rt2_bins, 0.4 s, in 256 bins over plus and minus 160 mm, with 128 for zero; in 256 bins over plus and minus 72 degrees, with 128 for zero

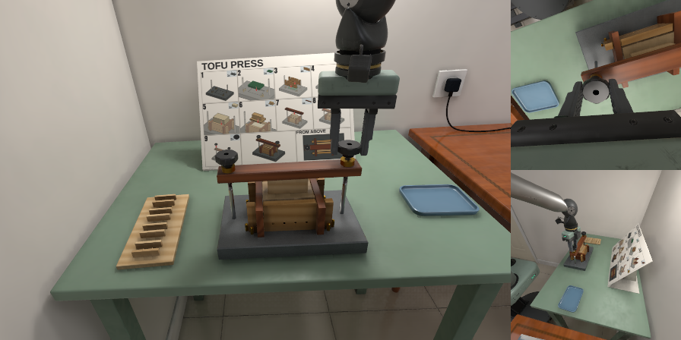R 422 228 936, -1 0 -100, 22 98 0, 37. Base. Camera -19 381 1156, 87 2 -50, -1 -100 -6

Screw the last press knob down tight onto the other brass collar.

0 128 128 126 128 128 76 193 128 128 128
